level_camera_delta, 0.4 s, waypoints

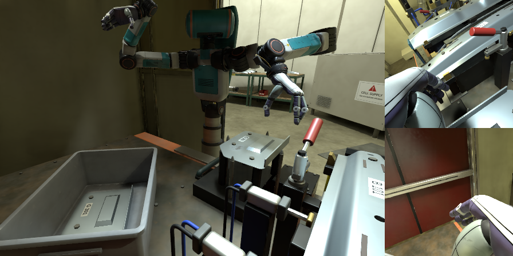R -313 -144 911, 2 66 -75, -99 -11 -12, 93, tips 15 -10 122, 21 103 119, 4 105 123, -13 105 119, -28 102 98. L 279 171 592, -24 96 -13, -70 -8 71, 77, tips 15 -4 122, 21 -98 121, 4 -95 123, -13 -91 119, -28 -92 103. Camera 468, 0 33 94, 100 1 0

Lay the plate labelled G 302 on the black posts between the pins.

R500500500t500500500 L495478506474495481497t500501500i500504501m500503500l500501500
